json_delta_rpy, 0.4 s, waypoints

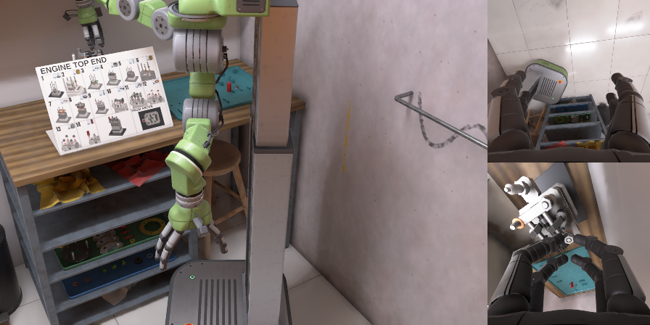R 513 -596 1030, -17 -2 -99, 10 -100 0, 12, tips 21 -13 145, 18 15 146, -18 11 146, -18 -9 146. L 96 468 924, 0 0 -100, 93 37 0, 126, tips 18 74 147, 18 -74 147, -18 -74 147, -18 74 147. Base. Camera 22 1412 1782, -4 -84 -54, -100 3 2

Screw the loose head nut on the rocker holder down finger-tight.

{"right": {"position": {"x": 4.8, "y": -12.1, "z": -0.6}, "rotation": {"roll": 0.1, "pitch": 0.0, "yaw": 48.9}, "grip": 0.07, "thumb": {"thumb_x": 0.0, "thumb_y": 2.5, "thumb_z": -1.2}, "index": {"index_x": 0.0, "index_y": -0.9, "index_z": 0.2}, "middle": {"middle_x": 0.0, "middle_y": 0.3, "middle_z": 0.4}, "ring": {"ring_x": 0.0, "ring_y": -0.3, "ring_z": 0.4}}, "left": {"position": {"x": -0.1, "y": -0.2, "z": 0.0}}, "base": {"forward": -0.1, "left": 0.0, "turn_left": 0.0}}
